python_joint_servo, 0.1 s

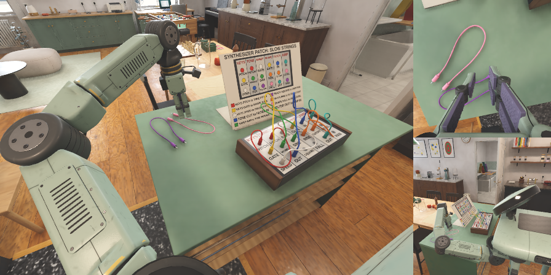R joints -27 104 73 84 72 102 41, 738 -189 122, -4 -14 -99, -97 23 1, 25. Torso joints 585. Base. Head -26 43. Camera 231 -36 471, 66 -32 -68, -44 -90 0
arm.servo_j([-0.465, 1.809, 1.279, 1.459, 1.250, 1.779, 0.716])
arm.gripper.move(0.025)
torso.move(0.585)
base.move(0.000, 0.000, 0.000)
head.move(-0.451, 0.747)

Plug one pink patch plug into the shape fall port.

arm.servo_j([-0.355, 1.781, 1.353, 1.262, 1.340, 1.791, 1.027])
